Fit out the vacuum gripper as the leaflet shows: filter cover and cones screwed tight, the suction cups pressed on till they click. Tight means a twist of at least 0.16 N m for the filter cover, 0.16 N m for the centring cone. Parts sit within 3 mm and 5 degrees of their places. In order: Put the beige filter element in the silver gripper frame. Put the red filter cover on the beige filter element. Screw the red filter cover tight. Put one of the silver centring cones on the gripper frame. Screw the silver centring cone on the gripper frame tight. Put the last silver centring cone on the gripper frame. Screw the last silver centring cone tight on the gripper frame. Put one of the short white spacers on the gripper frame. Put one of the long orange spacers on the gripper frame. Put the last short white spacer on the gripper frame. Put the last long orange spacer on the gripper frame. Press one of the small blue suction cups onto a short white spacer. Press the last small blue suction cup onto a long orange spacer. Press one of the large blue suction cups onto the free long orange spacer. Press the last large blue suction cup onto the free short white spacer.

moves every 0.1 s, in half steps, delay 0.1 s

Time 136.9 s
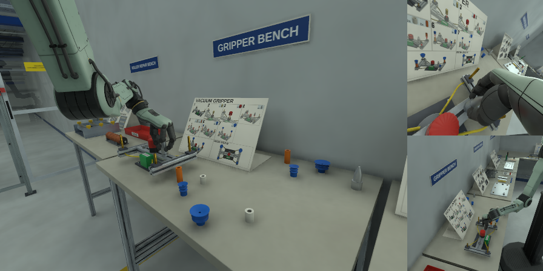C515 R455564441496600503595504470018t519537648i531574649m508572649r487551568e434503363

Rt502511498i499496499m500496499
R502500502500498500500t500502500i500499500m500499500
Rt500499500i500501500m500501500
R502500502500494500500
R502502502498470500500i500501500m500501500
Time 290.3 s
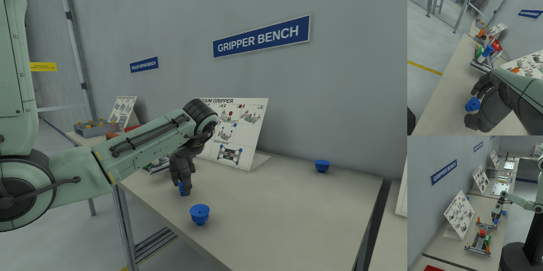C515 R479582394501600495456505590050t520521648i531590649m508591649r487549579e428532315

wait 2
Rt500501501m501499501
Rt500504501i500496501m501496501
Rt500508500i500493500m500492500
Rt500510500i500490500m500490500
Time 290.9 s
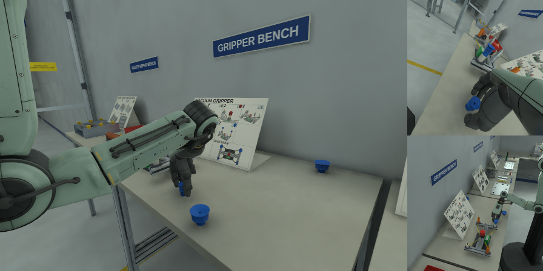C515 R479582395501600495457505590046t520524649i531588650m508588650r487549579e428532315

Rt500511500i500489500m500489500
Rt500511500i500489500m500489500
Rt500504500i500496500m500495500
Rt500500499
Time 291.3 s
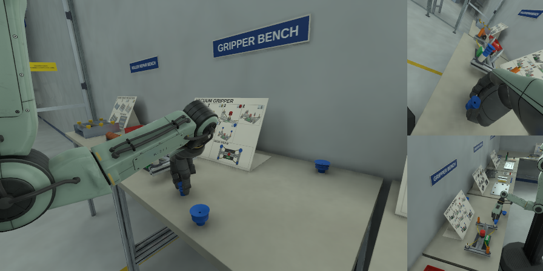C515 R479582395501600495457505590022t520535649i531576650m508575650r487549579e428532315

Rt501509497i499495498m500497498r500500499
Rt502519494i499490497m499492496r500500496
R500496500t502525492i498488496m499489495
R498478500i498488496r500500496
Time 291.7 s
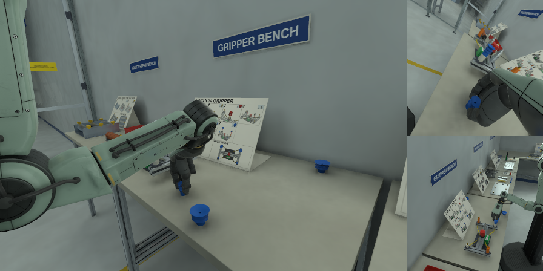C515 R479582395501600495457505590019t520537648i531576650m508574649r487549577e428532315

R498458500i498487496r500500497
R498446500r500500497
R498446498r500501497
R500468498r500501497
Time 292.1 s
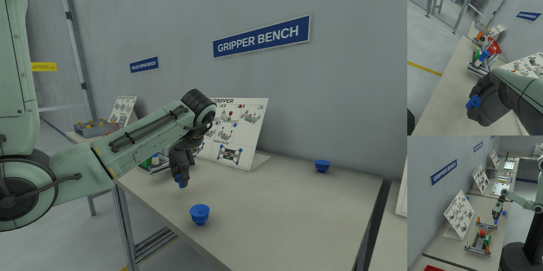C515 R479572395501600495457505590019t520537648i531575650m508574649r487549573e429532316

R500490500
Rr500501497
hold
R500496500
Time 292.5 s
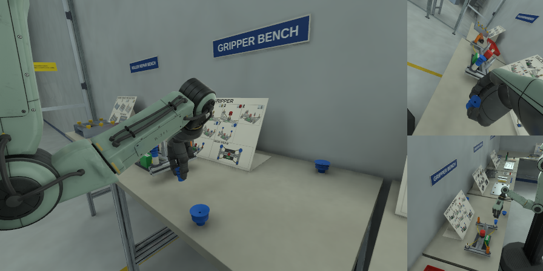C515 R479569394501600495457505590019t520537648i531575650m508574649r487550569e430532317

R500474502r500501498
R498448506
R494426521
R485418539500502502500
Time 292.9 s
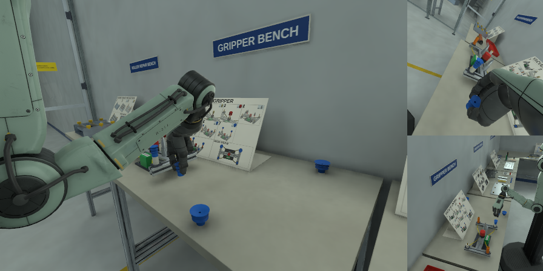C515 R479561396501600495457505590018t519537648i531575650m508574649r487551567e433532319

R475434564
R467456583502504502500
R457474590
R445488589502504502500
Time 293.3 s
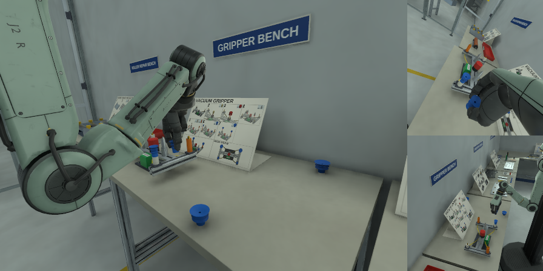C515 R471548413501600495459505591018t519537648i531575650m508574649r487551567e442533328

R437492583502506502500
R432492578504506502500
R428492574506506502500
R423494570504506502500
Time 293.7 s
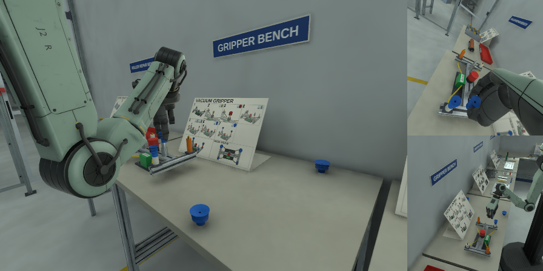C515 R458546429500600496462504593018t519537648i531575650m508574649r487551567e444532335

R421492571504504502500
R419494569504504502500
R417492567504506502500
R415492565
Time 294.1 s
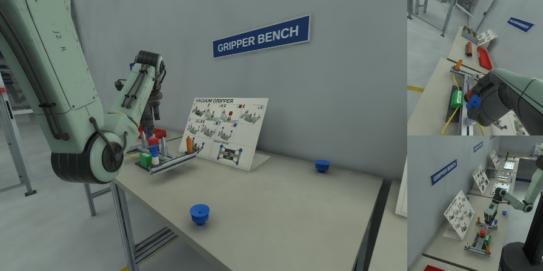C515 R441544445500600497466503594018t519537648i531575650m508574649r487551567e442530344

R415490563502504502500
R417490563504506502500
R419494563504506502500
R421496561502504500500
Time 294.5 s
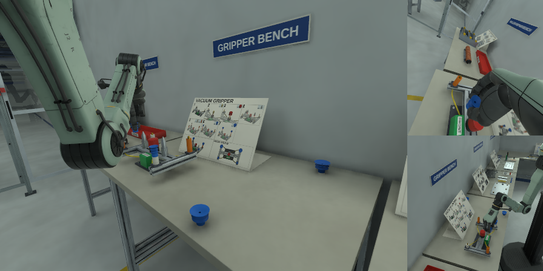C515 R422542459499600498470501595018t519537648i531575650m508574649r487551567e437527356

R421500561504504500500t503523493i497486496
R422506558504504502500
R441518543502504502500
R466526527
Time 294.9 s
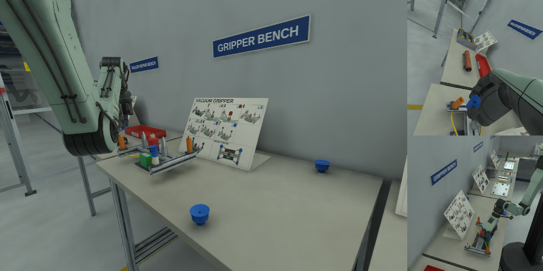C515 R405542472499600499473500596018t520537648i531575650m508574649r487551567e431523365

R485520511
hold
hold
R502502500502500500500
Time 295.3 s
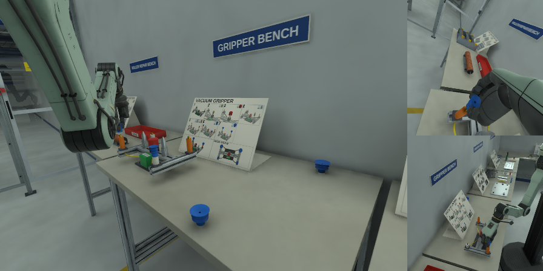C515 R402545474498600500474500597018t520537648i531575650m508574649r487551567e430523365

hold
R500500500
hold
R502502498500500502500
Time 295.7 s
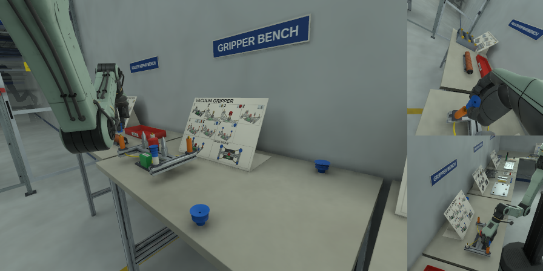C515 R402546474499600500474499597018t520537648i531575650m508574649r487551567e430523365

R502504498500500504500
R500504500498500504500
R500506500498500504500t503522493i498486495m500491497
R502510500500500504500
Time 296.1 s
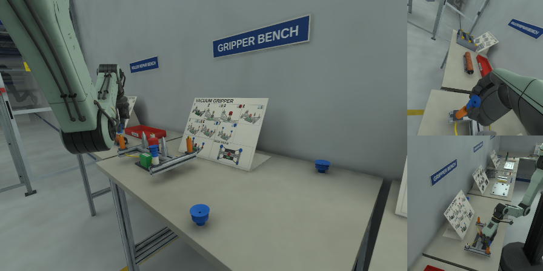C515 R402547474496600500474499597018t520537648i531575650m508574649r487551567e431524365

R502514500
R500516498
R500516498
R500516498
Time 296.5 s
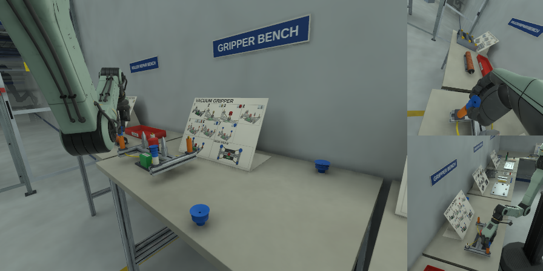C515 R402550474495600500474498596018t520537648i531575650m508574649r487551567e431524363

R500516500
R500510500
hold
hold
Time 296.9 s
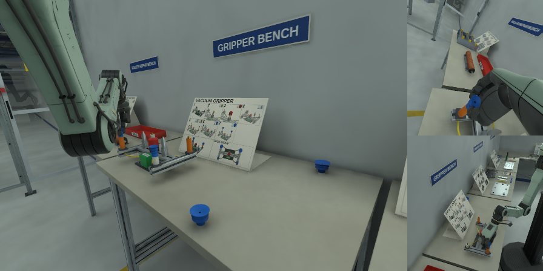C515 R402551474494600500474498596018t520537648i531575650m508573649r487551567e431525362

R500504500
R500498500
hold
hold
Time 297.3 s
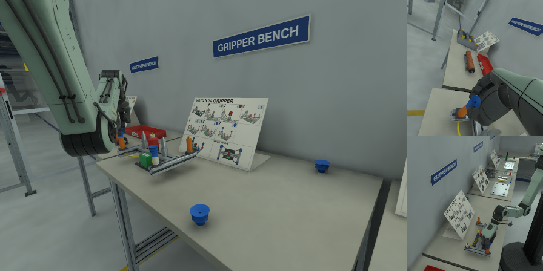C515 R402551474495600500474499596018t520537648i531575650m508574649r487551567e431525363

R500498498
Rt502517495i498490497m500494498
Rt501506499i499496499m500498499
Rt500499500i500501500m500500499
Rm500501500
R500500500500502500500t500499500
Rt500499500i500500499m500501500
R500494500t500497500i500503500m500503500
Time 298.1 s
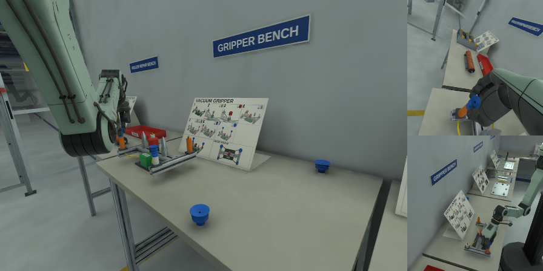C515 R402551474495600500475499597023t519535649i531577650m508576650r487551567e431525362

R500472500t500493500i500507500m500508500r500499504
R504446500500498502500t500491500i499510500m500512500r500498506
R527432492500500500500t500490500i500510500m500512500r500499506
R555432480498506500500t500489500i500510500m500511500r500499507
